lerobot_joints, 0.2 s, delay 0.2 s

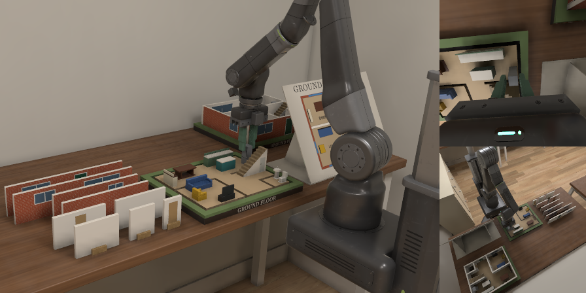R joints -11 28 105 0 46 12, 452 8 886, 0 0 -100, -1 -100 0, 28. Torso joints 410. Base. Camera -667 1121 1460, 70 -63 -35, -65 -76 6
{"j1.pos": -10.8, "j2.pos": 28.0, "j3.pos": 105.4, "j4.pos": -0.2, "j5.pos": 46.3, "j6.pos": 11.5, "grip.pos": 26, "t1.pos": 409.9, "forward.pos": 0.0, "left.pos": 0.0, "turn_left.pos": 0.0}

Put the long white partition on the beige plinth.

{"j1.pos": -16.0, "j2.pos": 22.4, "j3.pos": 102.8, "j4.pos": -0.2, "j5.pos": 54.5, "j6.pos": 10.0, "grip.pos": 22, "t1.pos": 409.8, "forward.pos": 0.0, "left.pos": 0.1, "turn_left.pos": 0.0}
